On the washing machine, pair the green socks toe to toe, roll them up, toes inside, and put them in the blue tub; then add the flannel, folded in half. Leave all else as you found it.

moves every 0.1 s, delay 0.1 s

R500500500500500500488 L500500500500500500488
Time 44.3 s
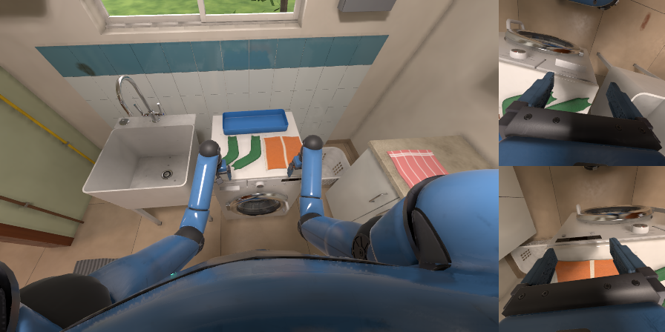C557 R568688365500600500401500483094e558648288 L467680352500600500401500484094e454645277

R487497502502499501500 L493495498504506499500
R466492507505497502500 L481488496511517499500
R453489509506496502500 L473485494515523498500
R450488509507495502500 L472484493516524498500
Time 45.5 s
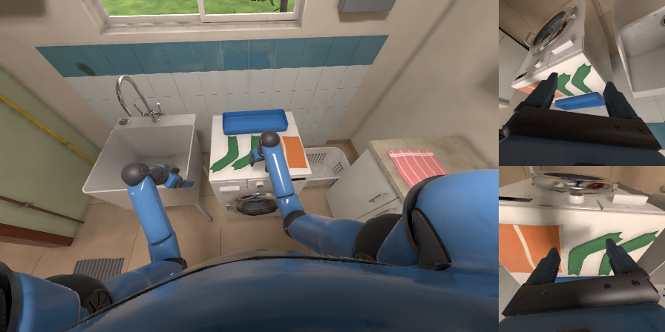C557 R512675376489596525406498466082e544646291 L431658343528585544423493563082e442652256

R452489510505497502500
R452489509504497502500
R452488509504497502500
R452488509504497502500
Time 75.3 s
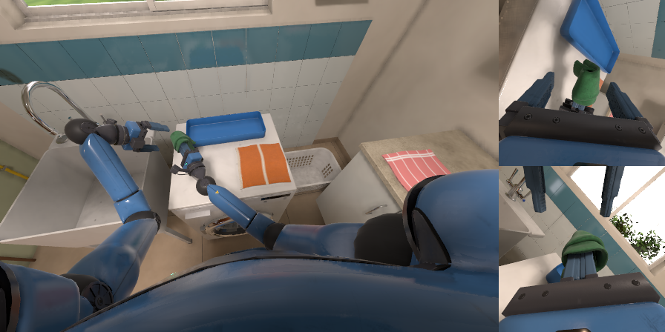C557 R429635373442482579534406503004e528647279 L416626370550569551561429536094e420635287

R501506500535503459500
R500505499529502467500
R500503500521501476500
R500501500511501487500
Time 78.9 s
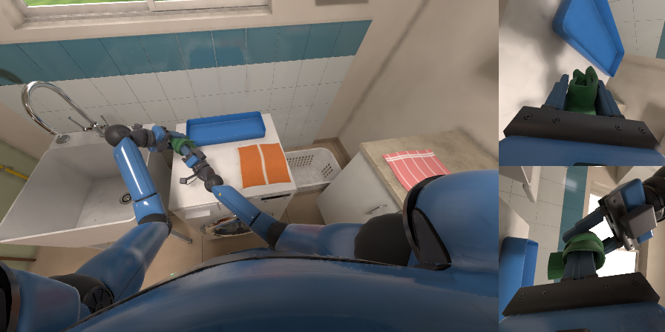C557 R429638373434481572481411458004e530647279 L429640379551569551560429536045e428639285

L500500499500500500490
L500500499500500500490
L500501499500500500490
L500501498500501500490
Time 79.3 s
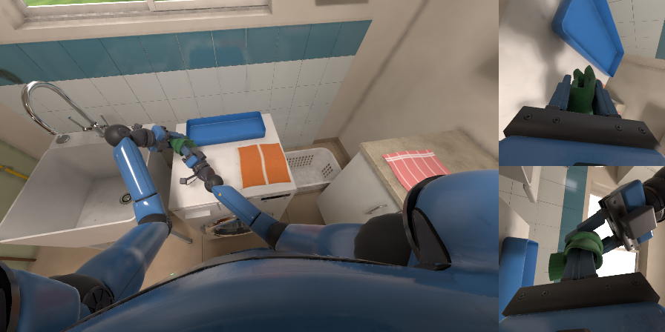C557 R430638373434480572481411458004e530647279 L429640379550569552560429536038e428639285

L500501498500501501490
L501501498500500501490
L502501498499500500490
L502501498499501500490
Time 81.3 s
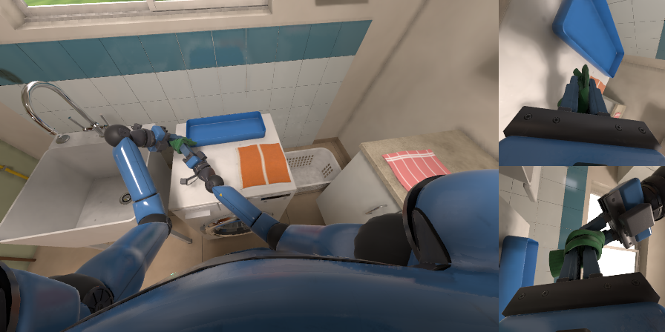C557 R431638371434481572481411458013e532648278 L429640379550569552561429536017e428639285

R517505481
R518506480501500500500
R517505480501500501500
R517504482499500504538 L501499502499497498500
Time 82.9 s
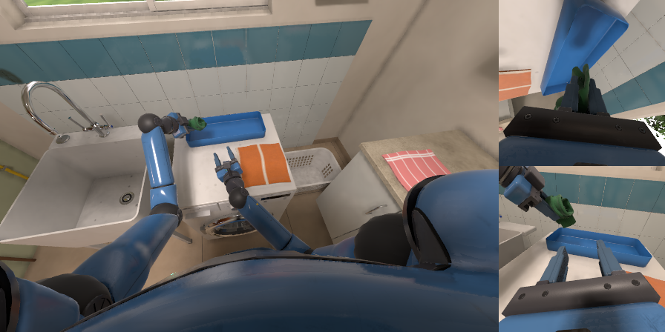C557 R478643367466511594593492535052e555653258 L439640405529568568444455569017e437635294

R536502506470510541500 L508508520489473483500
R538504507469511540500 L508508520489473483500
R541506507468513539500 L508509520489473483500
R544508508467515537500 L508509519490472483500
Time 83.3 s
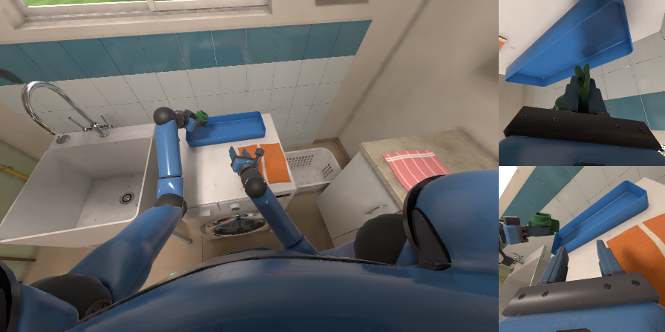C557 R495645370468535588580559506052e556653256 L443644414520573566412484545017e441630301

R549511509465516534500 L508509519490472483500
R553514509463516531500 L509508519490473483500
R557518510460516528500 L509508519489473483500
R559521511458513525500 L509508517490476485500
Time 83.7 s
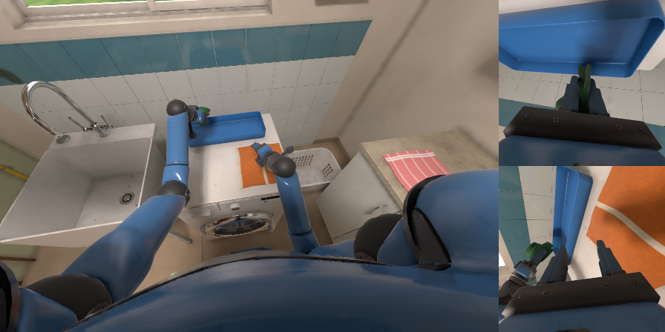C557 R519651374463563568539577450052e553653265 L447648422513579560401512505016e444622310

R559521512456509523500 L505504510495486491500
R555519510456505521500
R543513507464501516500 L500500499500499499500
R528507504474499511500
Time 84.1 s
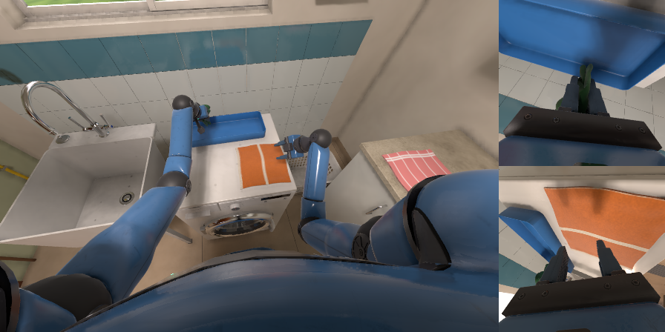C557 R542659378444579527513540409052e561647291 L448649424512581558402520492016e445618312

R512503501487499506500
R503500500
R500499499499500499500
hold
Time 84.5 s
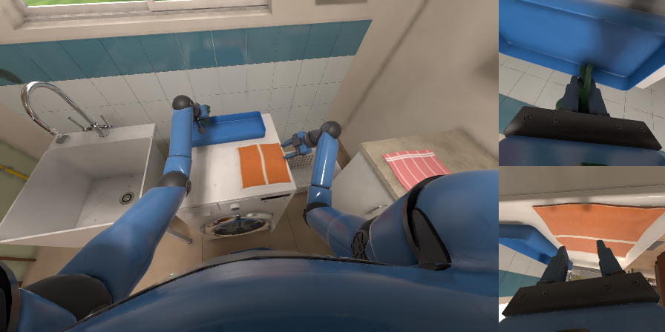C557 R545659378440578517512530405052e564644297 L448649425512581558402520492016e445618312

hold
hold
hold
R500501500
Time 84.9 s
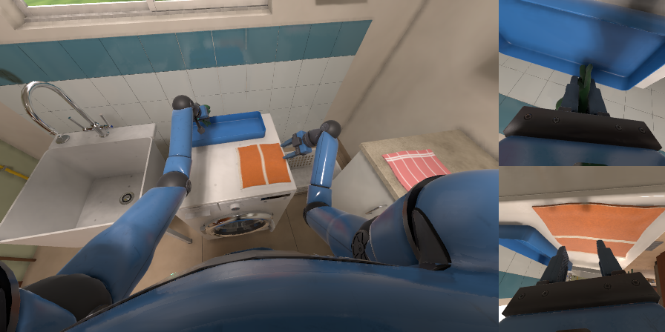C557 R545660378440578517512529405052e563644296 L448649424512581558402520492016e445618312

hold
hold
L500499500
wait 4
L499515495495501497500
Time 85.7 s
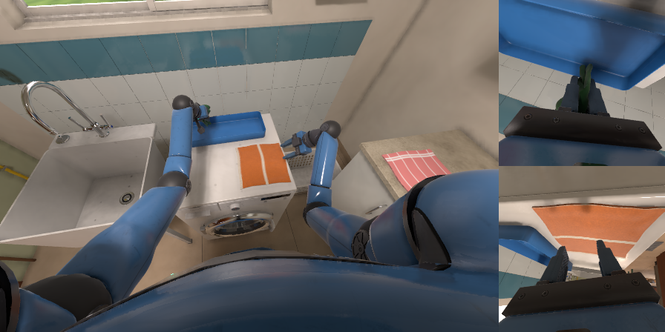C557 R545660378440578517512529405052e563644297 L448649425512581558402520492016e445618312

L498530491490503493500
L497534491488504492500
L494531491489503494500
L488526492493502497500
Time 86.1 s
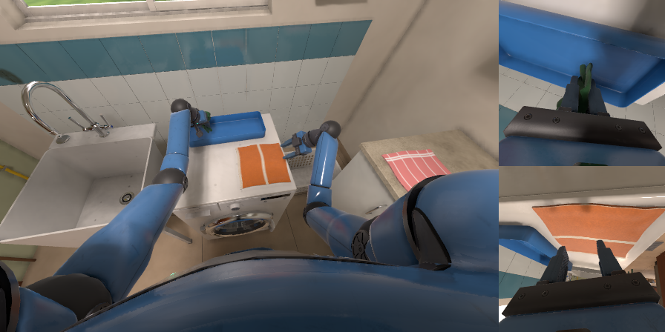C557 R545660378440578517512529405052e563644296 L447661421521587545404527493016e441613316

R500500500 L481521493
L477518494499500503500
L475517495499500507500
L475514496499500512500
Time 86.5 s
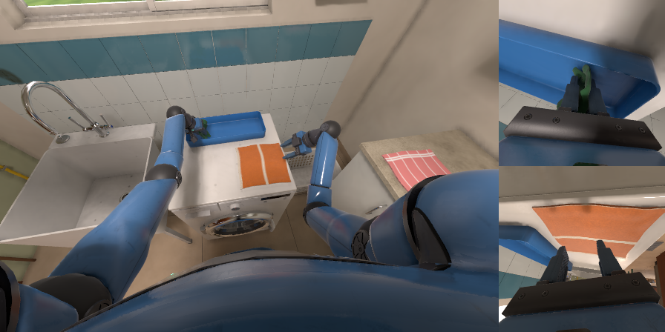C557 R545660378440578517512529405052e563644297 L438671419520589540404525493016e437612316

L477512496499500516500
L485508497499500518500
L493504498499499519500
L497501499499499520500
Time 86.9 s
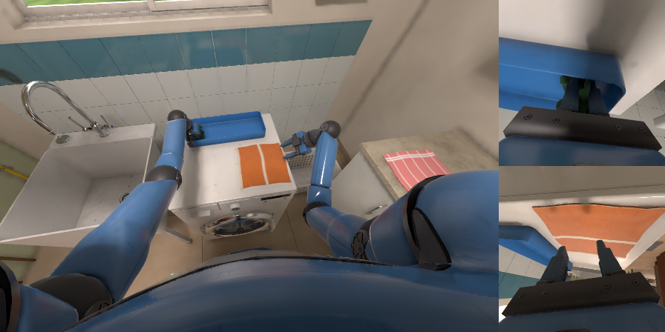C557 R545660378440578517512529405052e564644296 L430676417499592539400502493016e441614315

L499499500498500521500
L499499500498500521500
L499499499499500519529
L499499499499500512500
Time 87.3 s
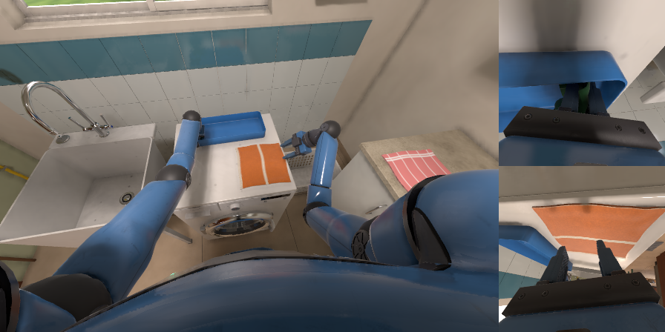C557 R545660378440578517512529405052e563644297 L429676417471588537404472493016e448613316

hold
hold
hold
hold
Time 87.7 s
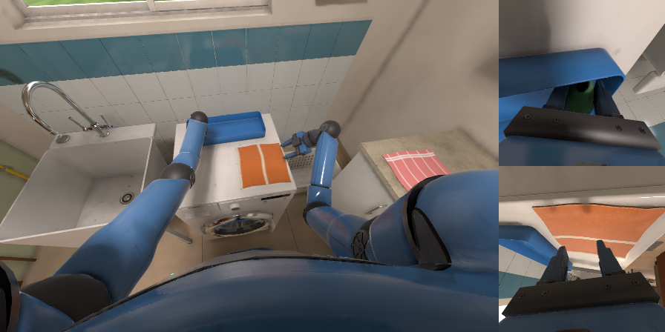C557 R545660378440578517512529405052e564644297 L429675417465586537407465493045e449612317

hold
hold
hold
hold
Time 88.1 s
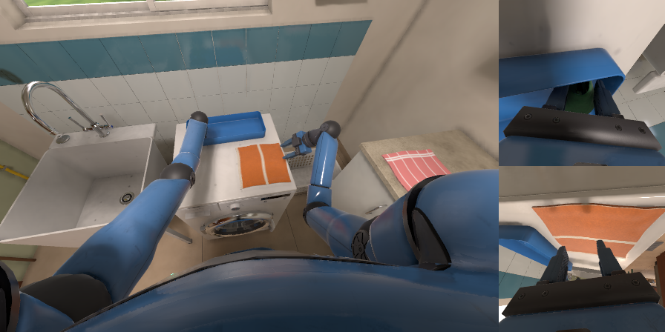C557 R545660378440578517512529405052e563644297 L429675417464586537407464493045e449612317

hold
L504490496500500499506
L508477493
L509470492500500500500
L509470491500501500500
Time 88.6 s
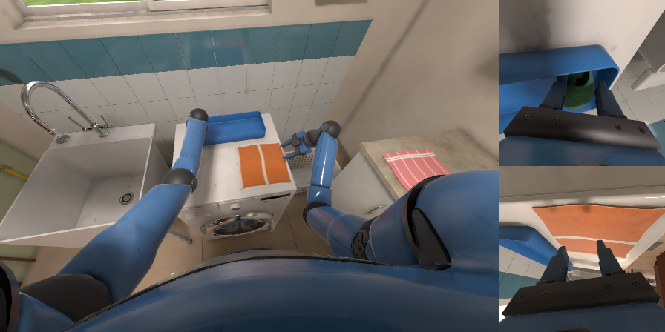C557 R545660378440578517512529405052e563644296 L432667415465586537407465493051e450617313

L514473488499505499500
L521476485497511498500
L531479480496519497500
L539483476495526495500
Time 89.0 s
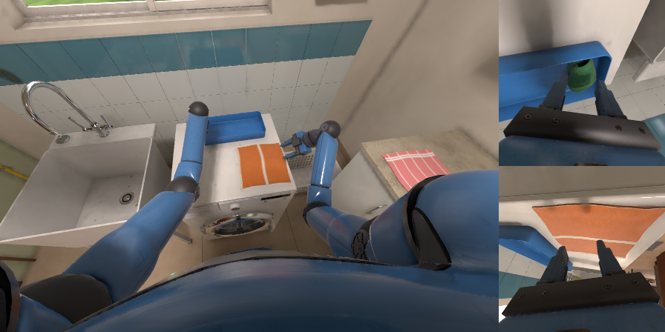C557 R545660378440578517512529405052e564644297 L441656408474588539406468510051e452624308

L543489474494529494500
L545495473493530494500
L545503472493531494500
L545509471494532494500
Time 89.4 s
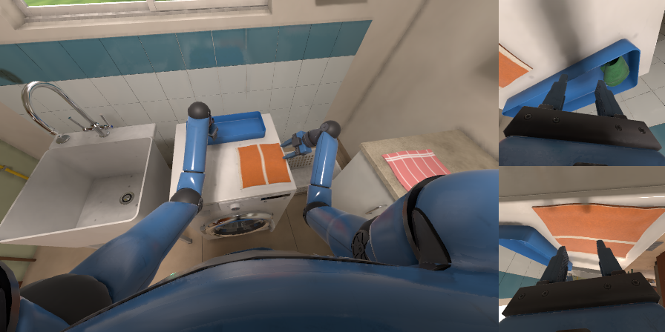C557 R545660378440578517512529405052e563644297 L460654396499593537418478553051e454630301

L545512470494531494500
L546512470493531494500
L546512470493531494500
L544512469494531494500
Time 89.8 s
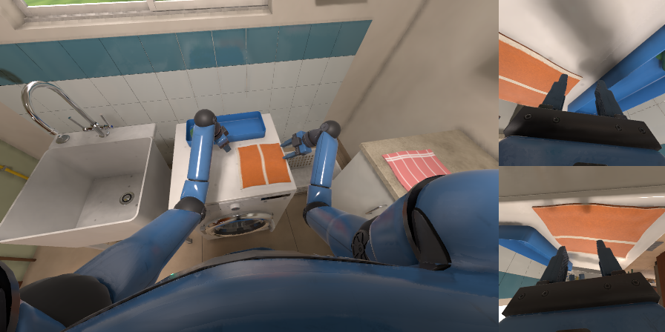C557 R545660378440578517512529405052e563644297 L479659383521595523450490586051e456634296

L544512468494532493500
L540510471494529494500
L525506482496518496500
L509502493
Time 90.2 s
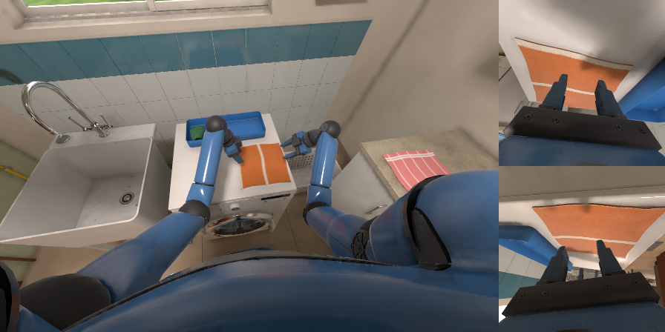C557 R545660378440578517512529405052e563644297 L495663372534594505486499599051e460635295

hold
hold
R501516500493500499500 L501515501
R502533500486500498500 L502529502
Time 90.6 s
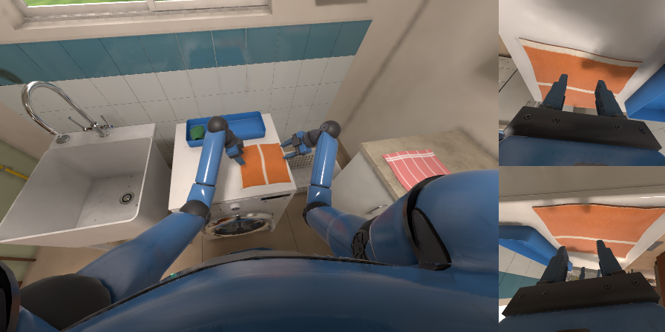C557 R545663379441579513512525404052e564644298 L496666372534594505487500599051e460635295

R502535501485500497500 L502531501499501500500
R501529501487501497500 L501525501
R500523500489501498500 L500520500
R500517499492500498500 L500515499
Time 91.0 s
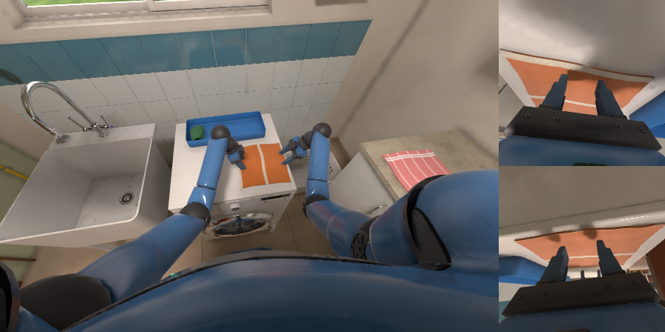C557 R545676378443582497512504401052e563641303 L496677372534594503488501599051e459636292

R501509499495500499500 L500508499
hold
R500503500500500500490 L500504500500500500490
R500503500500500499490 L500504500500500501490
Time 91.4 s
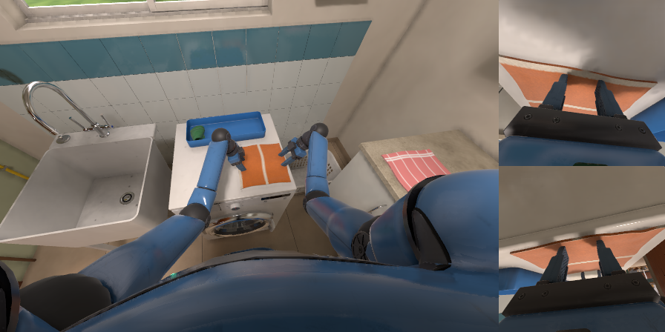C557 R546678379444582493512500401052e564640306 L496679373535594504488500599051e459636293

R500503500500500499490 L499504500499500501490
L499504500499500500500
R500503500500500500490 L500504500500499500490
R500503500500500500490 L500504500500499500490
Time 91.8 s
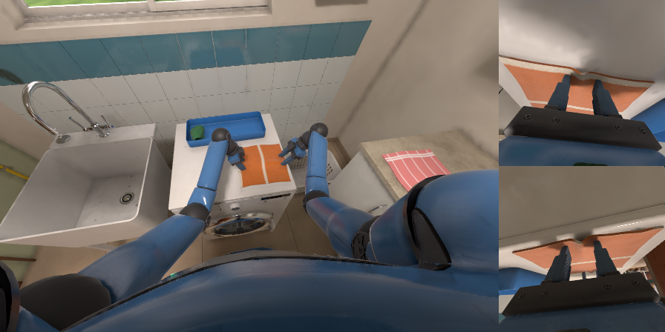C557 R546678379444583493513501401032e564640305 L496679373534594505487500599041e459636293

R500503500500500500490 L500504500499500500490
R500503500499500500490 L500504500499500500490
R500503500499500500490
L499504499500500500490
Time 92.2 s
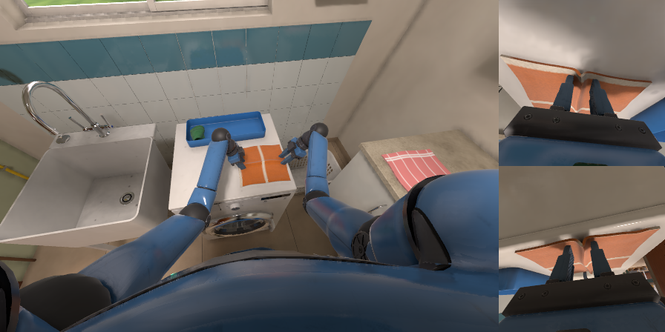C557 R546678379444582493513500401032e564640306 L496679373535594504487500599031e459636293

L499504499500500501490
R500503500500500500490 L500504500500500501490
R500503500500500500490 L500504500499500500490
R500503500500500500493 L500504500499500500490
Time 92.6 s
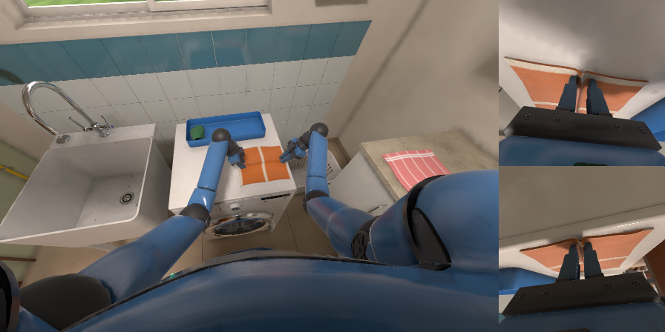C557 R546678379444582493513500401014e564640306 L496679373534594505487500599022e459636293

R500503500500500499493
R500503500500500499493 L500504500500500500491
L499504500500500500494
L499504500499500500494
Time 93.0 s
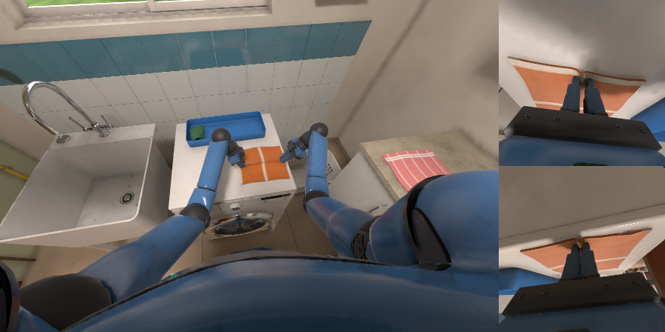C557 R546678379444583493513500401007e564640306 L496679373535594505487500599013e459636293

L500504500499500501494
hold
L500504500500500500500
hold
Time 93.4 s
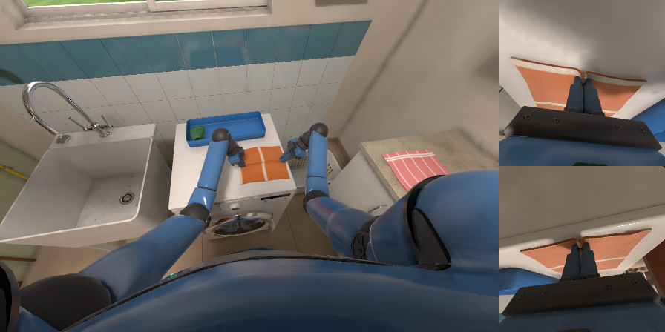C557 R546678379444583493513500401007e564640306 L496679372534594504487500599007e459636293

hold
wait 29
R500493501508502495500 L500493501507500502500
R499483501517503489500 L500482501515499504500
R499476499520503487500 L500474499518499505490
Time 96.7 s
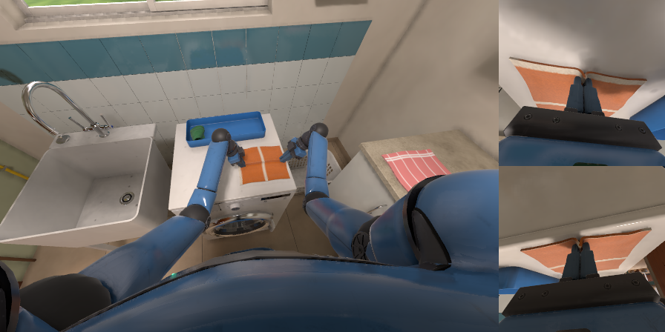C557 R546676378449586501511508401005e561643299 L496676372532594511487492599006e459639287

R499472499520503488500 L500471499518500505500
R496468503521502491500 L497468503519500505500
R494465509521501494500 L494465509520500504500
R491460514522501498500 L491459515521499503500
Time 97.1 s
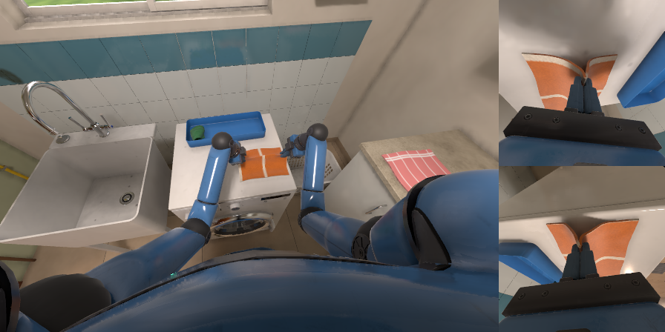C557 R545663380464588531511537408005e558647291 L495663374526589538488463592004e460643280

R488456519522501501500 L489456519522499503500
R485458522521500503500 L486458522521500503500
R483463526518499503500 L483464525518500503500
R479474532514499502500 L478474531514499502500
